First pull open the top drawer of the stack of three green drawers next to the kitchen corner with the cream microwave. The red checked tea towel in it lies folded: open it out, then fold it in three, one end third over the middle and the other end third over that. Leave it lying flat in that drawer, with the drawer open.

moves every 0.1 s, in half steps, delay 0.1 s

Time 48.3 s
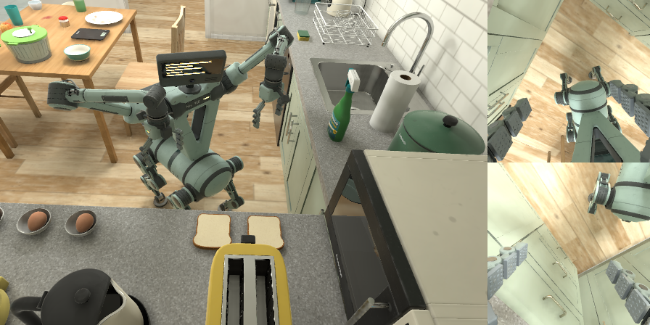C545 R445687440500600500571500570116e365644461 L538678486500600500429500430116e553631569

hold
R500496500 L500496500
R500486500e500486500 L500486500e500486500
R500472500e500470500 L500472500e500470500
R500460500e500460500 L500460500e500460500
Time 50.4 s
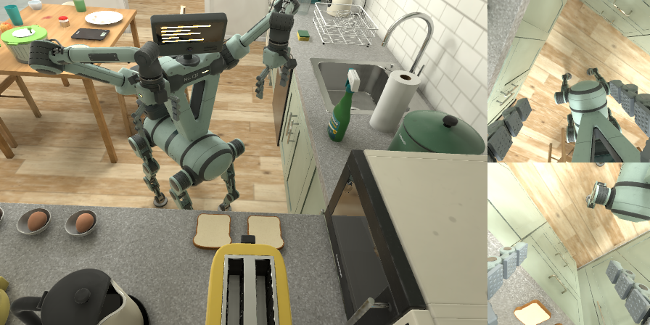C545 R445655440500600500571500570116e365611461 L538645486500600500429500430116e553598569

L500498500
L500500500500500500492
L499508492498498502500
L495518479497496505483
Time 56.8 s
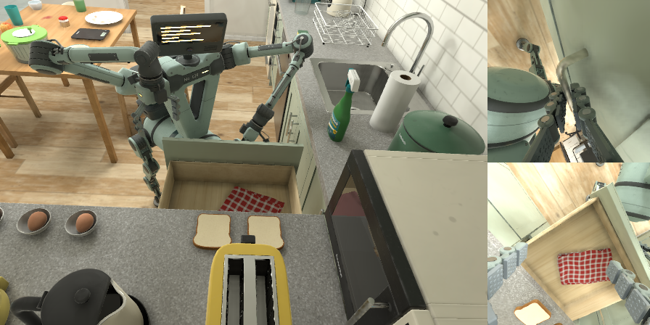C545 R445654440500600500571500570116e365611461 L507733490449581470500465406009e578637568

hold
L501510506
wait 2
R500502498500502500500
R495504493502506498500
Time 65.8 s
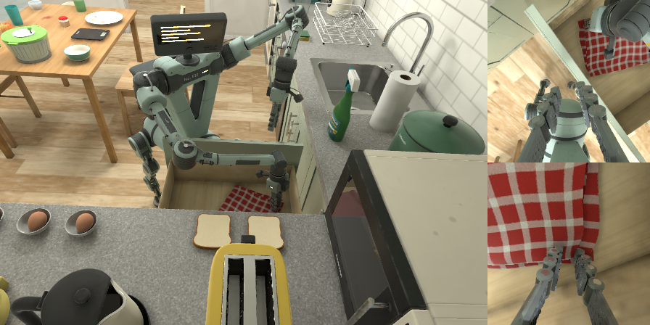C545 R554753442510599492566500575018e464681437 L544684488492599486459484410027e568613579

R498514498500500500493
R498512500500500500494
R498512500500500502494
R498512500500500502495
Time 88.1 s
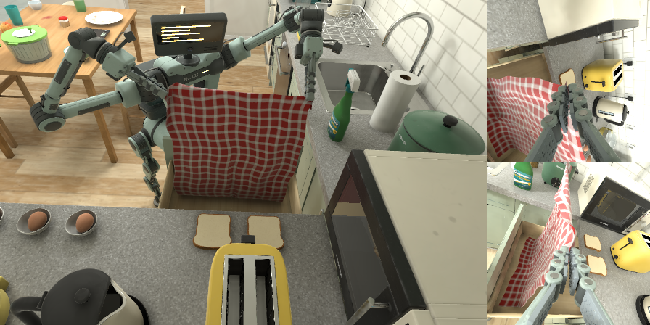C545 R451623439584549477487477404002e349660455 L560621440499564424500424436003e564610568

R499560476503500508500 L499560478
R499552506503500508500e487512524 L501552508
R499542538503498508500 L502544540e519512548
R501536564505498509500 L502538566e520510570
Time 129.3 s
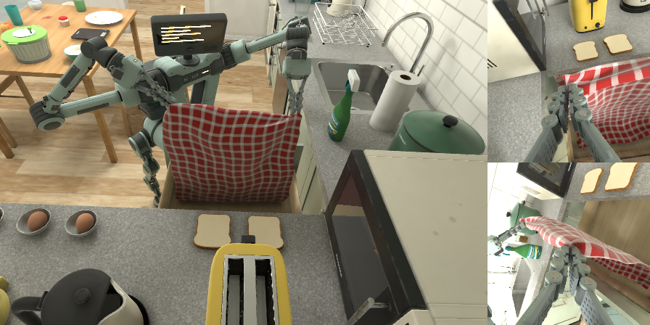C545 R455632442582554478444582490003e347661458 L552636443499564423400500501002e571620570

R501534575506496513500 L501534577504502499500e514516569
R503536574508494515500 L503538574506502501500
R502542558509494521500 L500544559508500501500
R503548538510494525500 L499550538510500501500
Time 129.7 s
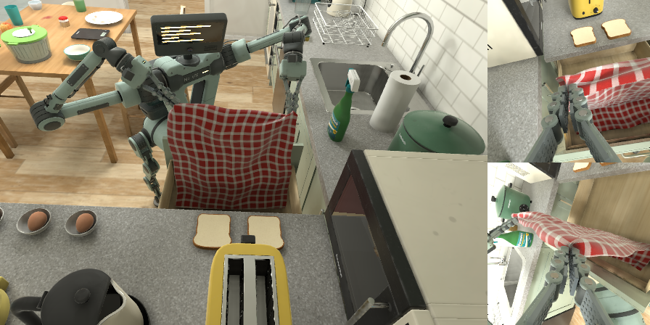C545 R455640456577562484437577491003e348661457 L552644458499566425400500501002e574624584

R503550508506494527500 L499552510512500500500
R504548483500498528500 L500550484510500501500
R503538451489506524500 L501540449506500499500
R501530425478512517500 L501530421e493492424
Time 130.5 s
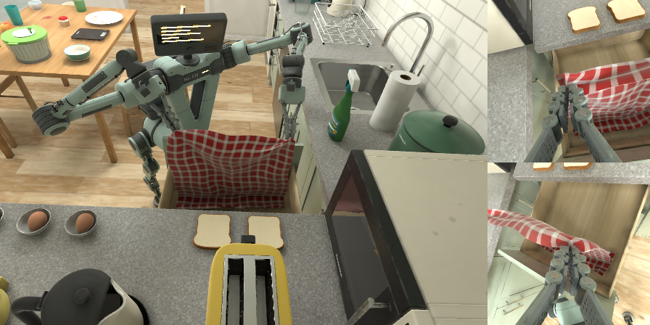C545 R456657442552579468415552489002e357658447 L552661442499572431400500501002e573626567

R502562427479514523500 L499562423
R503578435484514529500 L498576434502500500500
R504586441486514530500 L499586439e487534439
R504590443486514530500 L500590441502498498500
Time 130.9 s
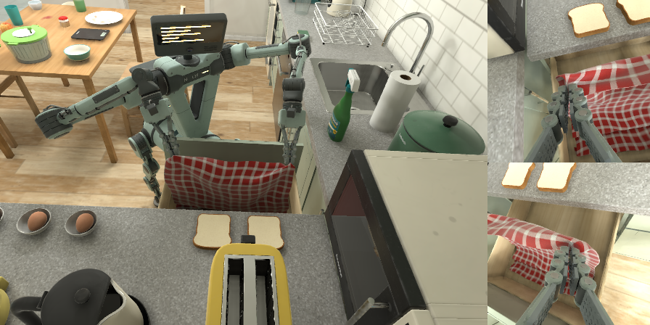C545 R457670425534581452406534491002e361658443 L552675425499574432400499501002e570632550

R505592449486512528500 L500590445501498496500
R504596457486510528500 L499590452499498494500
R503596463488508526500 L498590460499496492500e479532454
R503592465494508525500e541522476 L497586466501496490500e475526455
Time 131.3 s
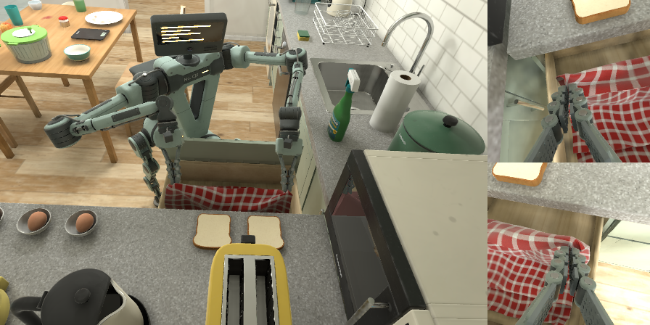C545 R458691414511581442401512498002e370662436 L552695413501575433400502500002e567641538

R503584467505508521500 L497578468503496490500e473528455
R504572471516506516500 L498570474505496491500e474530457
R501552480520504511500 L499552480505496493500e477522469
R500532486515502508500 L500534488503498495500
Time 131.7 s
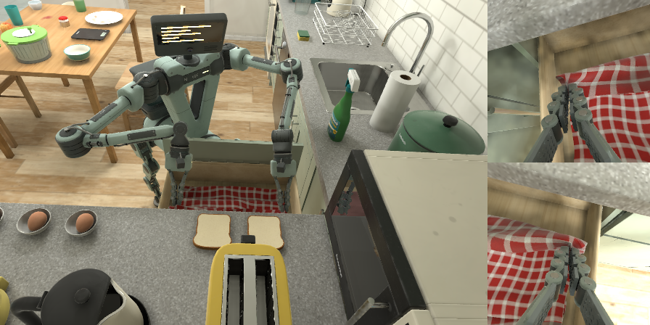C545 R459709407495583445400496503002e378667431 L551712406508576435400509498002e561648528

R501516494 L499516494
hold
hold
hold
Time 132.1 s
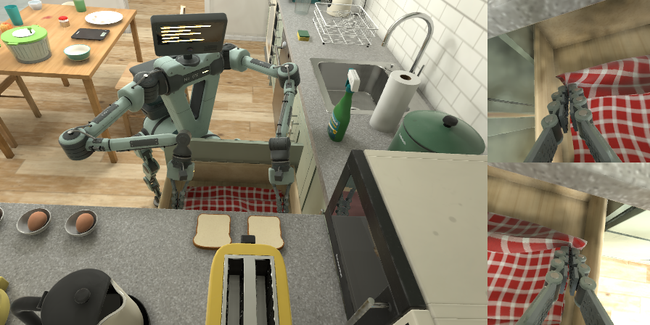C545 R459714405491586451400492504002e380668430 L551717405510577437401510497002e559650525

hold
hold
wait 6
R500504502502500500500 L500504502
R498524512510500501500 L499520510508500501500
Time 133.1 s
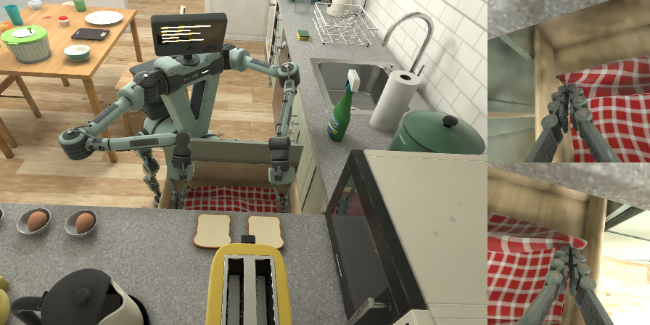C545 R459714405491587451400492504002e380668430 L551717405510577436401510497002e559650525

R497546523519500503500 L499538520517502504500
R497556537525502503500 L498548531525502506500
R499558549528502500500 L500550542531500506500
R500554555530500498500 L499546549535500505500
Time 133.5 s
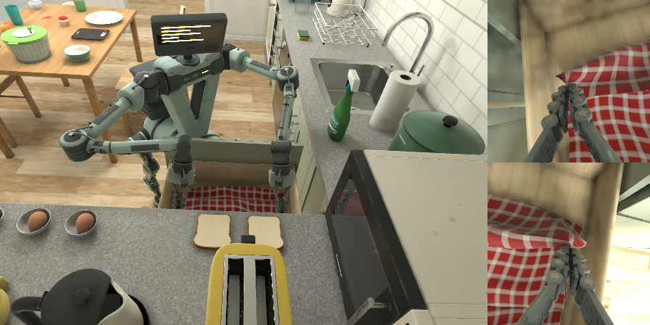C545 R459723411490593464401490503002e380669430 L551725410507585448400507499002e559653524

R500550557530500498500 L499542551537500505500
R500544559528500496500 L502540552537500505500e481506482
R500540559527500494500 L502538554537500503500e481510482
R498538559527502492500 L502534554537500503500e479514481
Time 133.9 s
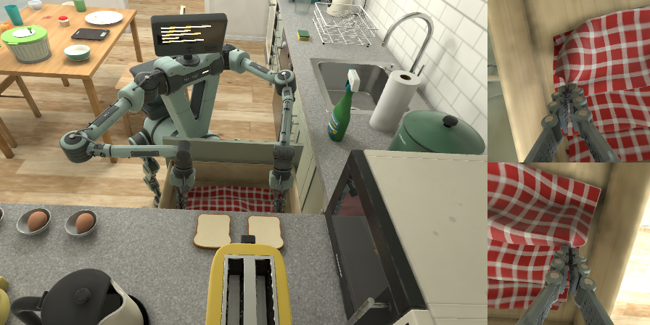C545 R459734424492599485400492501002e379671431 L551735421504596473400504501002e556656521

R498536559525502490500 L502534554535500503500
R498536559523500491500 L502536552535500503500
R500534553523500491500 L501534546533500503500
R499534538520500495500 L501534534527500502500
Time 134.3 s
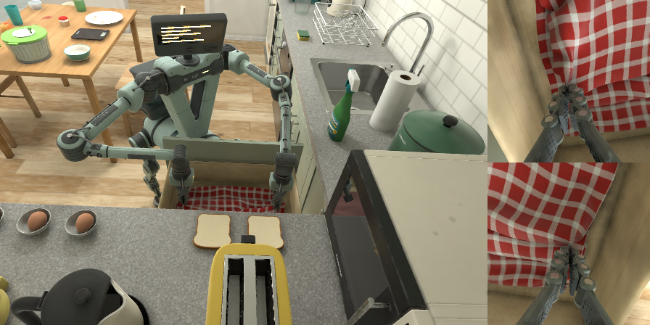C545 R458743438499600505400499501002e374672434 L551743434500600502400500502002e550662516

R499532520516500498500 L501532520518500499500
R502528512514500498500 L500530512514500498500
R501520506510500499500 L501522508510500499500
R499512504 L501512504
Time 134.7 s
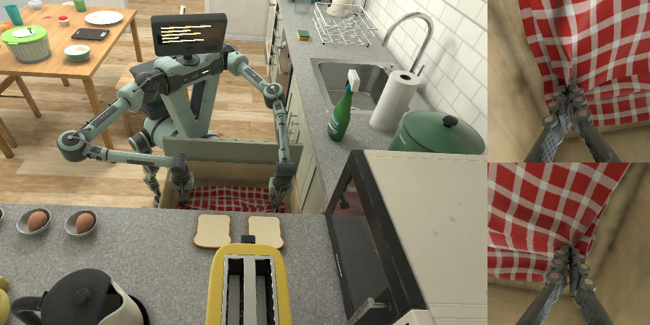C545 R458749441501599515400500501002e374674434 L551749437500599513400500502002e545666512

hold
R500500500
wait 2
R500500502 L500500502
R499500506500500502510 L501500506500498500510
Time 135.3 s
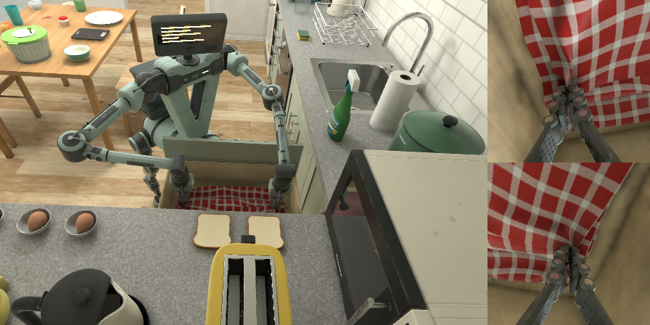C545 R458750442501599516400500501002e374674434 L551750438500599514400500502002e544668512

R497500508 L503500508
R497500508500500500520 L503500508502500500520
R495500507 L505500505
R492498503500500500521 L508500503500500500524
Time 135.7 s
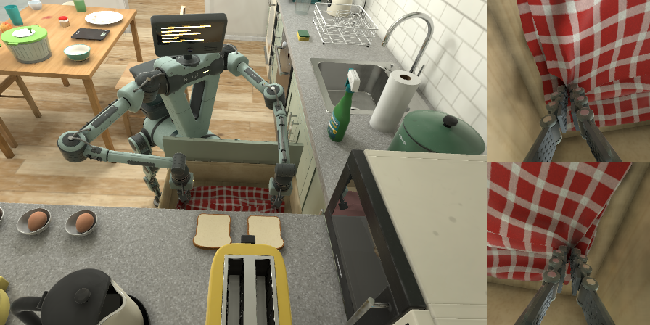C545 R458750443500599516400500501018e374674434 L552750439501599514400500501015e546667513

R490498499 L512498502
R488498500500500500505 L512498500500500500503
R490498501 L510498499
R492498501 L506498499
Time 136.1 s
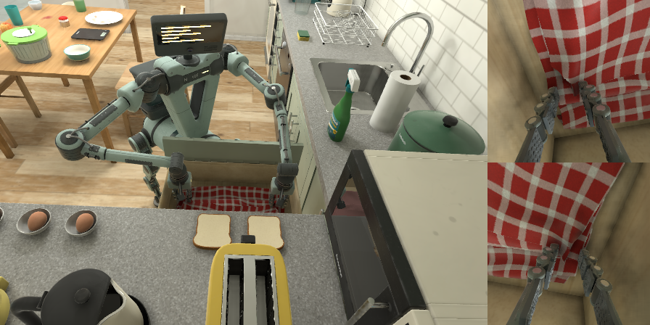C545 R455749444500599516400500501034e372673435 L554749440500599514400500501034e546668513

R496490501500498502500 L504490501498498498500
R498478502501494504500 L505478503495494497500
R499462504499486504500e506502497 L503462508491488493500e534454525
R499454506499480506500e511488490 L502454512491482491500
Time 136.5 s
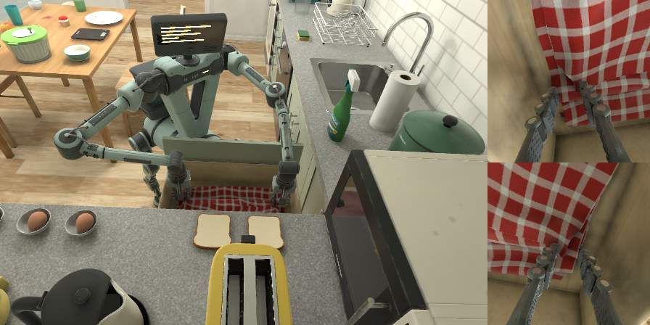C545 R455746444498599516400498498034e372672435 L555746440502599512400502497034e551662516

R499466510501474506500e516490488 L502464514491474493500
R501482510501468504500 L502482512493468495500
R502492512502464502500 L500492512495464495500
R501494510502464502500 L497494510495464495500
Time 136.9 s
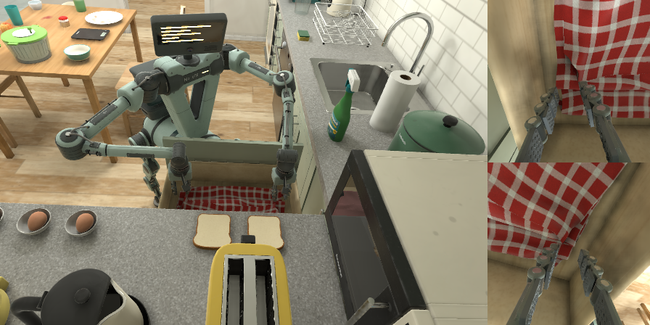C545 R455740446492599514402495480034e375671433 L556740443506600506402507480034e555656521

R501494510502464502500 L500494512495464495500
R502496512502464502500 L500496512495464495500e508480511
R500496512502464502500 L499494510495464495500
R501496510502462502500 L499494510495464495500
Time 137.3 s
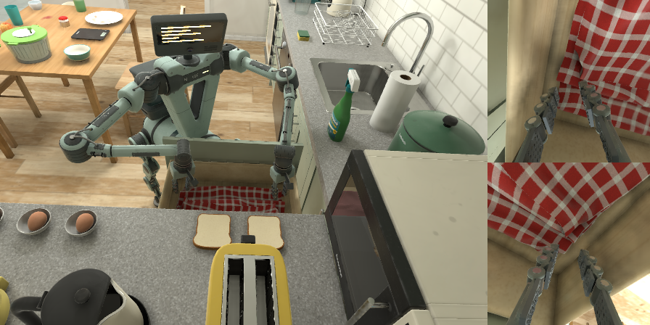C545 R455738449487598513413495450034e379673431 L555738445509599504414510450034e558651524

R501496510502462502500 L500496512495464495500
R501494510502464500500 L500496512493464495500
R501494510502464500500 L497494510493464495500
R502496512502464502500 L498494512495464495500e501482504
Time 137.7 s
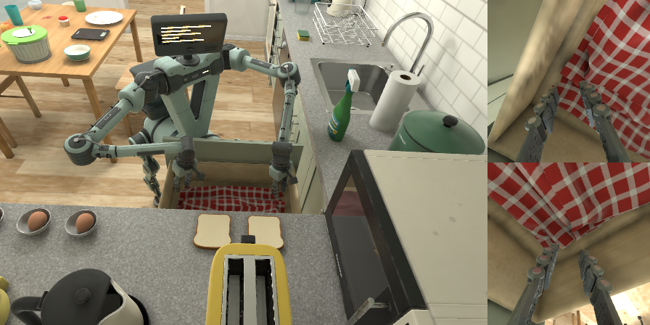C545 R455737450483598510428495430034e381674430 L555737447512599503429511431034e559649526

R500498514502464502500 L500496514495464495500e501480506
R500498516502464502500 L500496516493464495500e505484509
R499498520502464502500 L501500520493464495500e508486513
R501498522502464502500 L501500522493466493500e506480513
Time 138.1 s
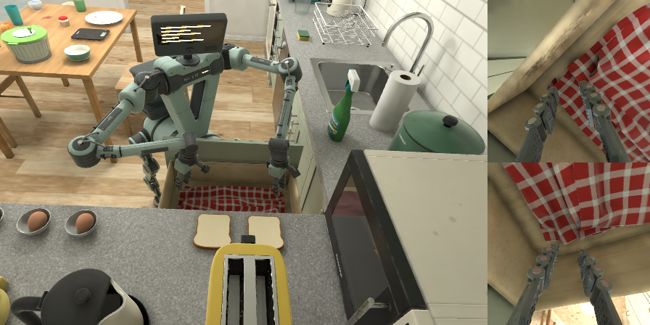C545 R455736454479598506454496411034e386675429 L555736451516599502454509412034e561645528

R501500522504464501500 L501500522491466493500e506480513
R499500524504466501500 L501500522491464495500e506482515
R499500524504466501500 L501500522491464495500
R499500522504464501500 L499500522491466495500
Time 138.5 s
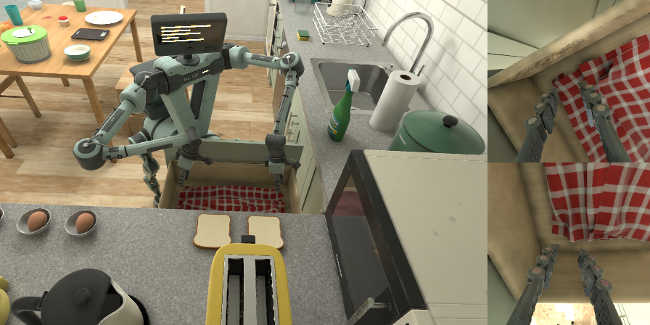C545 R455736459477597503479498402034e390677427 L555736456521598500480504402034e562641531

R501500518502472502500 L501500518493472495500
R502500514502480502500 L502500514495480497500
hold
L500500502500496500500
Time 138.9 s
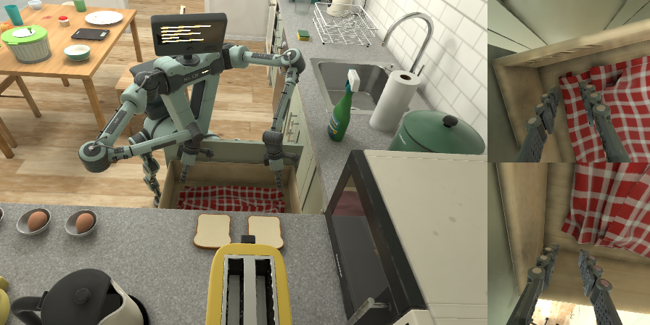C545 R455736463476597500499500400034e393678426 L556736460524597499499500400034e563639533

R500500500500500500500
hold
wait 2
L498500500
hold
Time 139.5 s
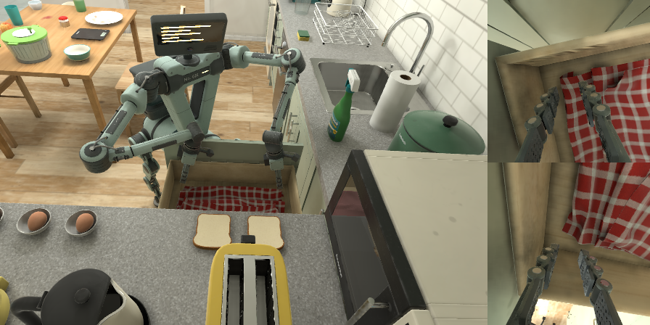C545 R455736463476597500499500400034e393678426 L556736460524597500500500400034e563639533

hold
hold
R502512498500500498494 L500512500500502500506
R503524495499500496500 L500524502500502502500
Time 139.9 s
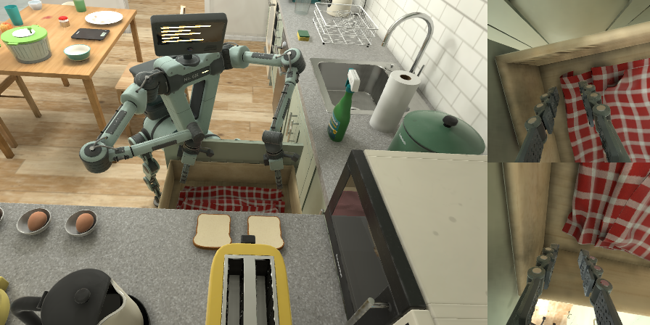C545 R456737463476597500499500400034e393678426 L555737460524597500499500400034e563639533

R505538493501500494500 L501538504501500504500
R507546493501500492500 L503544506501500504500e503522495
R507546495499500492500 L503546506e501522494
R505540495499500494500 L501540504500502502500e501520496
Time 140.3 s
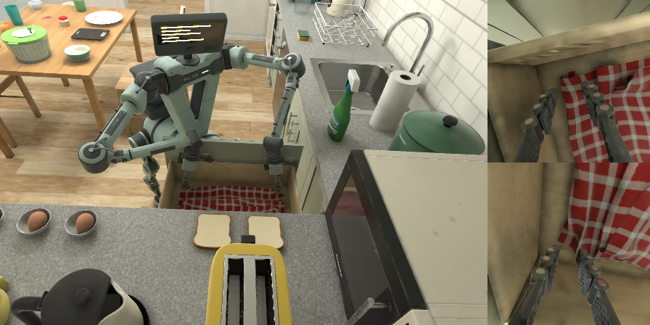C545 R457746461481598500499500400028e391681428 L556746461522598500499500400040e563644532

R502534498 L500534502
R500526500 L500528500
R500520500 L500522500
R500516500 L500516500e507520505
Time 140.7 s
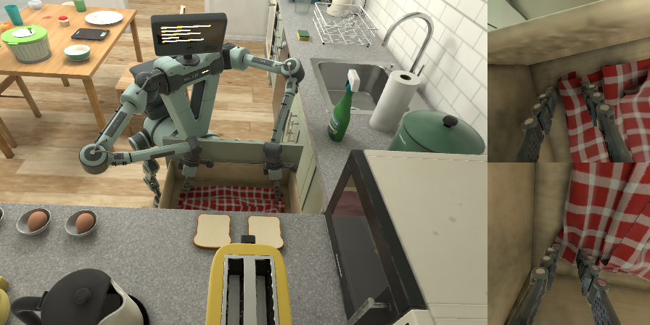C545 R457753461482598500499500400028e390683429 L556753461521598500498501400040e563648531

R500510500 L502508500
hold
L500504500
hold
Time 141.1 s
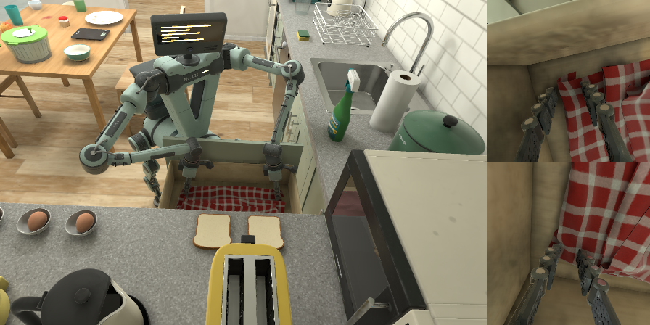C545 R457753461482598500499500400028e390683429 L556754461521598500498500400040e564650531

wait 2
R500504500500500500494 L500504500500500500491
R500506500
R500506500500500500490 L500504500500500500482
R500508500 L500506500
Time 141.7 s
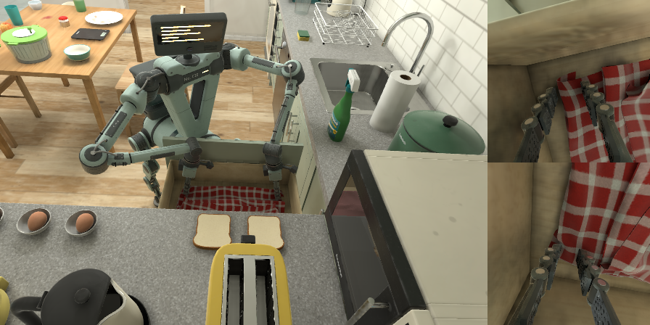C545 R457753461483598500499500400028e390683429 L556754461521598499498500400039e564650531

R500508498500500500490 L500508502502500500478
R500508498500500500494
R499510496500500502492
R497510496500500502493 L498504502
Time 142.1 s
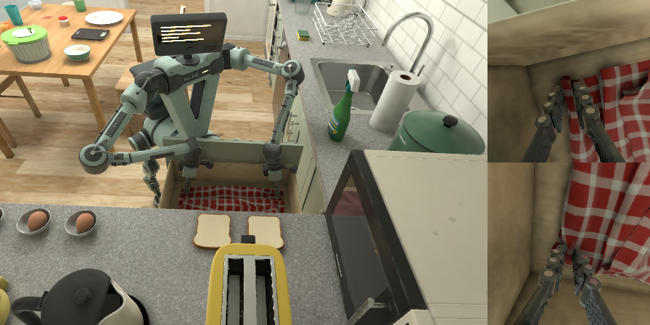C545 R458754461483599500499500400012e390683429 L556754461521598499498499400016e564650531

R498510498500500500495 L498500502
R498510500 L498492502
L500486500502500502492
L500484498500500502493
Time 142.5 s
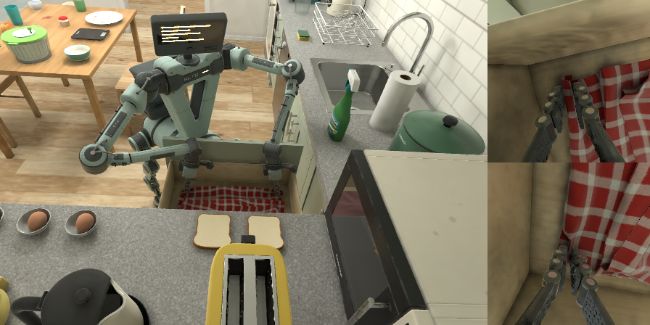C545 R458754461483599500499500400005e390683429 L556753461521598500498500400015e564650532

L500486500500500500493
L500492500
L502498500500500500495
R498510502500502500490 L502500500500500500495
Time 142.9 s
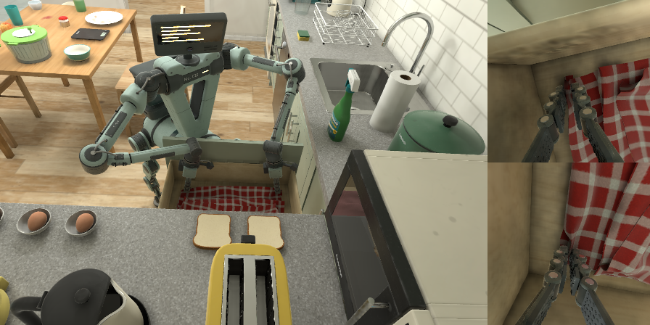C545 R458754461483599500499500400005e390683429 L556750461521598500498500400010e565648532

L502500500500500500495
hold
hold
hold
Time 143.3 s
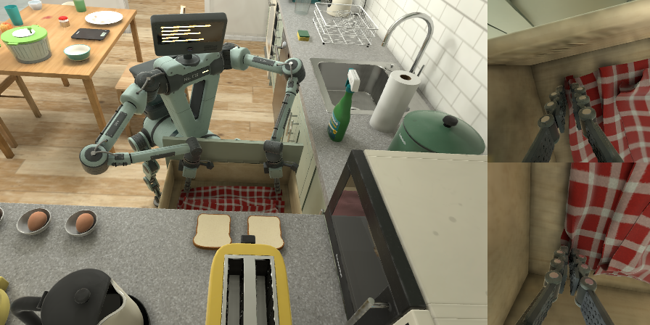C545 R458754461483599499499499400003e390683429 L556750461521598499498500400009e565648532

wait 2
R496500503 L500492498
R496486503 L500482498
R496464503502500502500 L498466500500498502500
R496442503502498502500 L498452500501498504500e501472510
R494426501505500503500 L500438498501498506500e502468514
